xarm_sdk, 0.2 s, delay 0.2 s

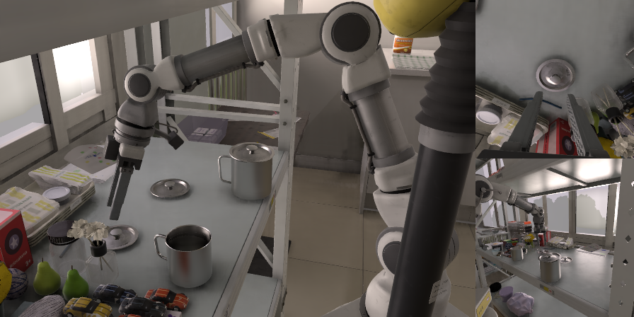R 380 405 74, 6 33 -94, -99 17 0, 39. Camera -330 539 485, 79 -45 -41, -49 -87 0
arm.set_servo_cartesian([380.5, 404.7, 74.2, -179.9, 19.8, -99.9])
arm.set_gripper_position(416)

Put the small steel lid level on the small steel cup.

arm.set_servo_cartesian([380.0, 403.9, 42.3, -180.2, 20.5, -100.0])
